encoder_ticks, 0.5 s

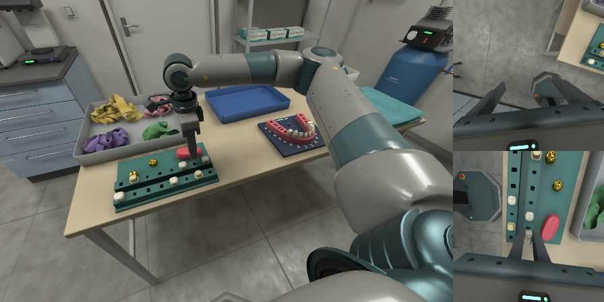R joints 96 35 -90 109 -85 91 -7, 565 -140 92, 0 0 -100, 99 -15 0, 20. L joints 116 71 -84 116 113 -114 70, 440 422 264, 0 0 -100, 33 -94 0, 128. Torso joints 626. Base. Head -28 44. Camera 128 -37 515, 64 -33 -69, -46 -89 0
3139,2443,1025,3289,1086,3088,1969,20,3372,2859,1094,3370,3331,756,2839,128,626,0,0,2048,1734,2546

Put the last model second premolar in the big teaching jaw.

3196,2577,1028,3307,1135,3127,2079,0,3373,2858,1095,3368,3332,754,2839,128,624,0,0,2048,1735,2545
